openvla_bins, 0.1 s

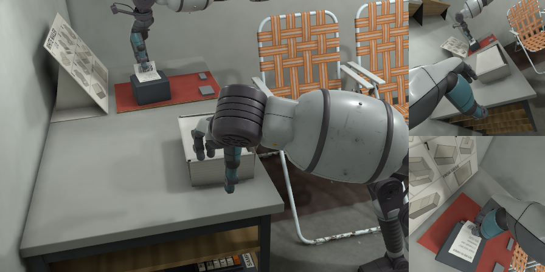R -219 -259 1578, 19 97 13, -27 -7 96, 0, tips 22 48 154, 30 66 155, 6 66 155. L 29 67 929, 0 77 64, 40 58 -71, 90, tips 22 -3 153, 30 -113 155, 5 -113 154. Base. Camera 1470, -6 -86 -50

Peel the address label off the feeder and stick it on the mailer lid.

129 125 123 128 128 128 0 128 131 127 128 125 127 128 126 128 128 128 128 128 128 128 192 128 128 128 128 128 128 128 128 128 128 128 128
